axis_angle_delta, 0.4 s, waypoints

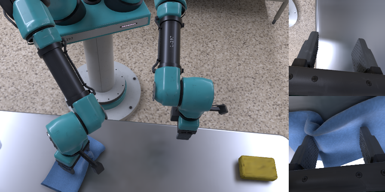R 764 -273 923, 0 0 -100, 67 -74 0, 72. L 806 61 993, 0 0 -100, 91 -42 0, 59. Camera 1102 -242 1795, -46 24 -85, 37 93 7

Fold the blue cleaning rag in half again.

right position: -0.4 -0.3 2.7; rotation: -0.97 -0.12 0.23 0.2; gripper: 7.2
left position: 0.0 0.0 0.0
